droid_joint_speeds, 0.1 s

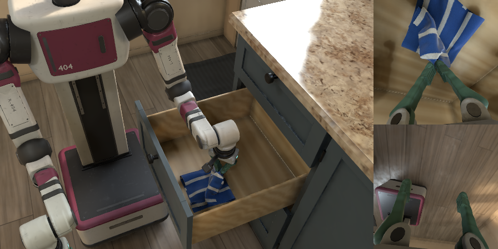R joints 26 -2 72 0 -97 8, 466 -212 534, 0 0 -100, 0 -100 0, 100. L joints 2 12 98 9 -105 -47, 326 339 517, -9 6 -99, -75 -66 3, 2. Torso joints 553. Camera 913 -46 1506, -61 27 -74, 39 92 1

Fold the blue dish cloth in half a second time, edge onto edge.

[0.00, 0.00, 0.00, 0.00, 0.00, 0.00, 0.00, -0.13, -0.25, 0.23, 0.01, -0.34, 0.61, 1.00, 0.000]
